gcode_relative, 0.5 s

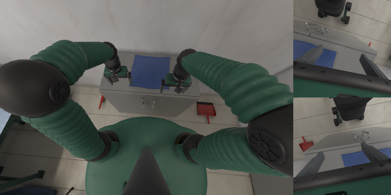R 355 -137 1019, 0 0 -100, 0 100 0, 110. L 418 168 985, 0 0 -100, 0 100 0, 110. Base. Head 1 69. Camera 88 2 1592, 36 1 -93, 3 -100 0

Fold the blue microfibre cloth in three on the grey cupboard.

T1 G91 G1 X-1.3 Y-1.8 Z-0.1
T2 G91 G1 X-1.3 Y-1.7 Z0.5
M100 (base) 30.2 9.6 -1.7
